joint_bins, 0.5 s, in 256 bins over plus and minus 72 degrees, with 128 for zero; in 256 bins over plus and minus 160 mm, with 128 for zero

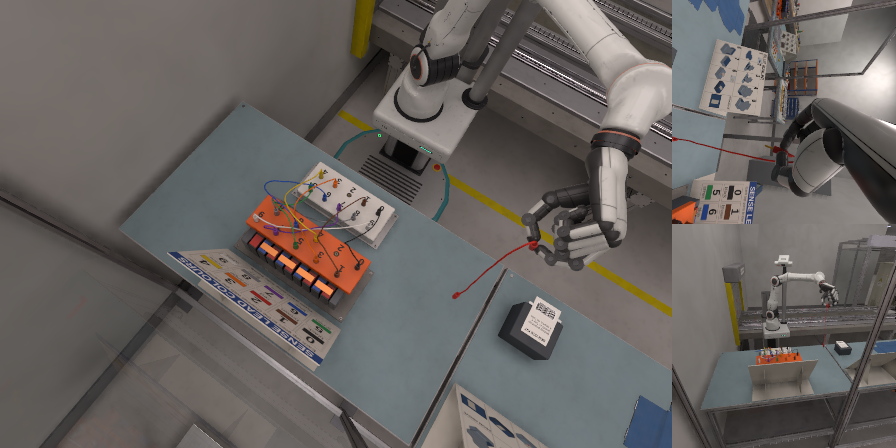R joints -52 3 85 146 -60 -160, 578 380 493, 62 -41 -67, 62 78 10, 0, tips 26 51 155, 27 77 157, 9 64 89, -15 61 79, -31 60 72. Torso joints 525. Base. Camera 943 160 1113, -32 -14 -94, -53 85 5

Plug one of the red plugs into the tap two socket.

124 133 135 118 140 133 1 128 130 127 129 126 126 128 128 128 128 128 128 128 128 128 128 128 128 128
